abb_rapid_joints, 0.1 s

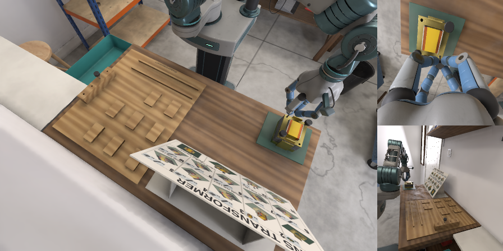R joints -3 -77 42 70 4 67 -165, 325 484 117, 3 1 -100, -48 -88 -2, 15, tips 0 -17 156, 16 0 157, 0 17 157, -18 0 157. Torso joints 591. Base. Camera 758 335 617, -37 -21 -91, -51 86 1
MoveAbsJ [-3.2,-76.6,42.1,70.1,4.3,66.8,-165.4], vmax, fine, tool0;
g_MoveTo 15.0;
Set_thumb [0.0,-16.7,156.5];
Set_index [16.3,0.0,157.0];
Set_middle [0.0,17.3,157.0];
Set_ring [-18.2,0.0,157.0];
Set_torso [591.3];
Set_base [0.0,0.0,0.0];

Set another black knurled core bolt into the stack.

MoveAbsJ [-3.1,-76.6,42.5,70.3,4.0,66.2,-165.2], vmax, fine, tool0;
g_MoveTo 0.4;
Set_thumb [2.0,-0.7,148.5];
Set_index [-3.7,2.0,146.0];
Set_middle [7.0,-8.8,140.9];
Set_ring [1.7,2.0,146.0];
Set_base [-0.1,0.0,0.0];
